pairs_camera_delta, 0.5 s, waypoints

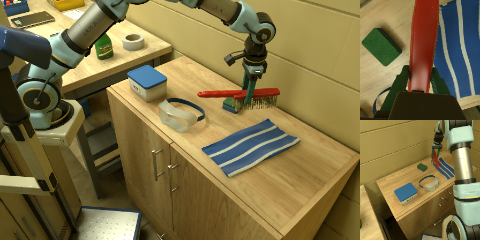R 224 -82 979, -1 71 70, 13 70 -71, 36. Camera 688, -1 -76 -65

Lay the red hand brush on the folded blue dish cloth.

position x=+38 y=+86 z=-70 rotation rx=-0.8 ry=-13.6 rz=-11.9 grip=-35
